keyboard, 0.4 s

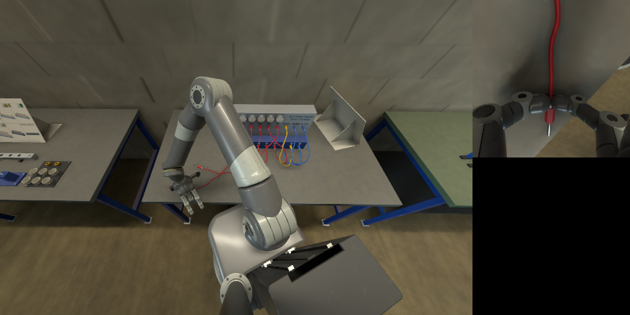R -276 895 337, 3 100 -4, 52 -5 -85, 0, tips 0 -13 156, 30 117 163, 0 9 159, -30 117 163. Base. Head -24 56. Camera 1698, 0 83 55, 100 0 0

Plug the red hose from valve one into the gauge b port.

> r14 thumb 0 -2 2 index 0 -9 6 middle 0 2 3 ring 0 -9 6
